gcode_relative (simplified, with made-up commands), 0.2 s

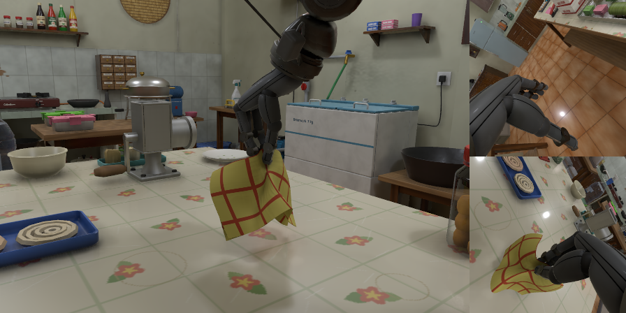R 130 -540 129, -4 11 -99, 28 -95 -11, 0, tips 12 32 105, 18 44 106, 3 45 105, -10 38 102. L 614 -6 242, 0 0 -100, -100 0 0, 81, tips 13 10 103, 18 -89 104, 3 -89 105, -11 -90 102. Camera 437 -160 232, -56 -80 -21, -82 57 1

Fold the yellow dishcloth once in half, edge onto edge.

T1 G91 G1 X0.0 Y0.0 Z0.0 A0.0 B0.0 C0.0 S0.0
